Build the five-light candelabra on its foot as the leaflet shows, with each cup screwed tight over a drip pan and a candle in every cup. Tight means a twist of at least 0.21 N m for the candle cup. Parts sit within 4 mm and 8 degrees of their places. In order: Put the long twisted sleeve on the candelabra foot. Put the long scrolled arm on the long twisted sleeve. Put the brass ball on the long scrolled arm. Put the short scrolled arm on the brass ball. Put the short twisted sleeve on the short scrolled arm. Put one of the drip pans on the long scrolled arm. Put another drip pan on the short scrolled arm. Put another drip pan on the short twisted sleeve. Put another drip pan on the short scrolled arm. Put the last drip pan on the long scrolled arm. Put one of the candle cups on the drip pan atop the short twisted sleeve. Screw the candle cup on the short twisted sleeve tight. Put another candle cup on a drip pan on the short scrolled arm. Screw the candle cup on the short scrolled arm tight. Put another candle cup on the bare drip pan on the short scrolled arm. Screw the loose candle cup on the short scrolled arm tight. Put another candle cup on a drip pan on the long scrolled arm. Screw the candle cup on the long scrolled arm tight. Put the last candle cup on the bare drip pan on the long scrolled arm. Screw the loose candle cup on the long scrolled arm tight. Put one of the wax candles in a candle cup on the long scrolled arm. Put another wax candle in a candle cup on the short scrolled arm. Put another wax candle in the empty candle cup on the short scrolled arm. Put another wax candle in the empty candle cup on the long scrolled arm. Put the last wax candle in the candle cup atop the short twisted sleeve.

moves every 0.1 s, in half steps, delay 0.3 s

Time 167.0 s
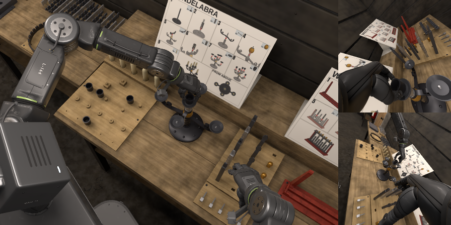C563 R547715306499600500482499598081t513490603i518589604m503589605r489590602l476588586e526664215 L519740391501600500400501510013t512477604i512442605m505462553r491464547l482465542e424675406

L497498500500500500500
hold
hold
hold
hold
L497498500500508500500
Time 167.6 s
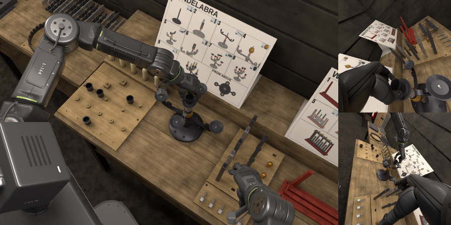C563 R547715306500600500482499598081t513490603i518589604m503589605r489590602l476588586e526664215 L519740391501600500400501510013t512477604i512442605m505462553r491464547l482465542e424676406

L497498500500514500500
L497498500500520500500
L497498500500520500500
L497498500500522497500
L497498500500522497500
L497498500500522500500
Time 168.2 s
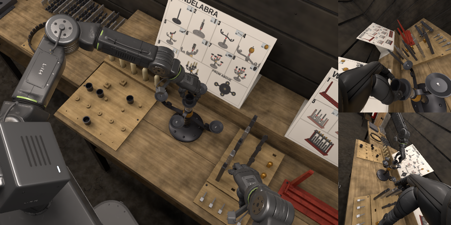C563 R547715306500600500482500598081t513490603i518589604m503589605r489590602l476588586e526664215 L519740391501600500402501519013t512478604i512442605m505462553r491464547l482465542e424678407

L497498500500520500500
L497498500500514500500
hold
hold
hold
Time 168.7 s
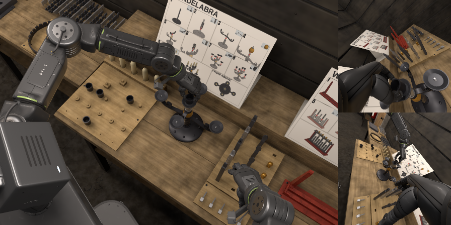C563 R547715306500600500482500598081t513490603i518589604m503589605r489590602l476588586e526664215 L519740391501600500406501533013t512478604i512442605m505462553r491464547l482465542e424681407

L497498500500508500500
L497498500500512500500
L497498500500516500500
L496498499500518500500
L496498499500520500500
L496498499500518500500
